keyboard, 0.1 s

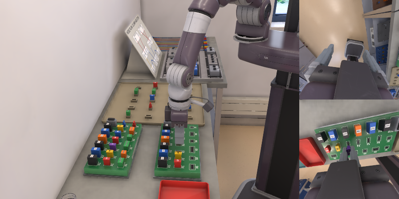R 75 562 794, 0 100 1, 12 -1 99, 12. L 419 451 538, 0 100 0, -81 0 59, 94. Base. Camera 644, -2 46 89, 100 4 0

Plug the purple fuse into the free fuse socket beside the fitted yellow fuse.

R> f3 x12
